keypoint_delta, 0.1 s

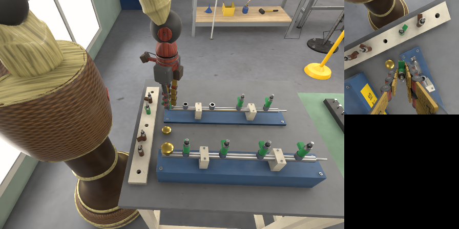R -24 501 483, -1 100 -1, 43 1 90, 17. Base. Camera 631, -2 76 65, 100 2 0

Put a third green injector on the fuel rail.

R563500511503500523501499483 B500500500
